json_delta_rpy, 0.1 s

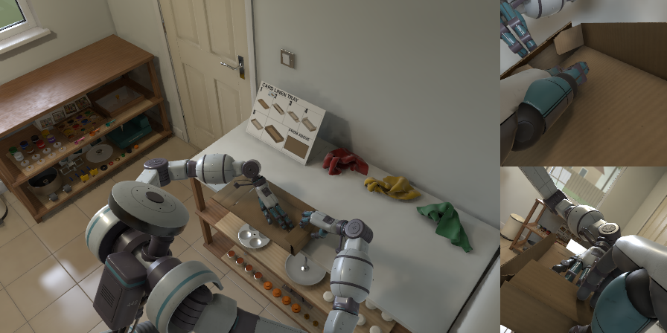R 701 -194 872, -3 47 -88, -4 88 47, 37, tips 21 30 153, 30 88 155, 6 87 154. L 699 26 764, -1 -20 -98, 12 97 -20, 36, tips 73 -128 92, 38 -178 119, 6 -190 126. Base. Camera -144 -809 2293, 47 53 -71, 71 -70 -6

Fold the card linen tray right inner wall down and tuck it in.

{"right": {"position": {"x": 0.0, "y": 0.0, "z": -1.0}, "rotation": {"roll": -1.1, "pitch": 0.0, "yaw": 0.1}, "grip": 0.34, "index": {"index_x": 0.0, "index_y": 1.6, "index_z": 0.0}, "middle": {"middle_x": 0.0, "middle_y": 1.7, "middle_z": -0.1}}, "left": {"grip": 0.17}}
